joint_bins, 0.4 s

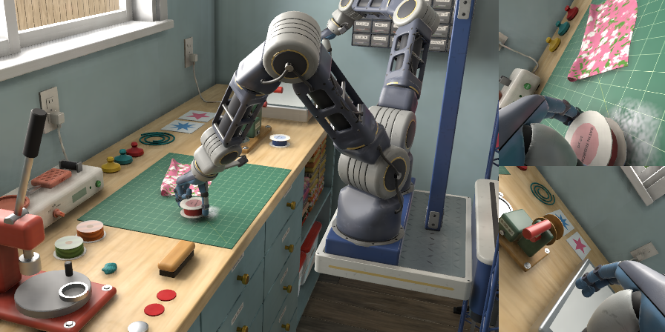R joints -78 -43 -118 73 -9 60 -53, 503 -621 1127, 0 -1 -100, 100 1 0, 60, tips 13 3 104, 20 76 105, 6 75 106, -8 34 55. L joints 59 36 55 134 -141 10 99, 620 161 909, 0 0 -100, -93 37 0, 62, tips 13 -2 105, 20 -75 106, 5 -76 105, -8 -34 50. Torso joints 524. Camera 73 1347 1533, 30 -88 -37, -94 -33 1

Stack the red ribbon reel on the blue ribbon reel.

128 128 128 128 128 128 128 190 128 128 128 128 128 128 128 128 128 128 128 128 99 110 134 132 154 130 132 146 128 127 128 128 129 128 128 128 128 128 127 126 128
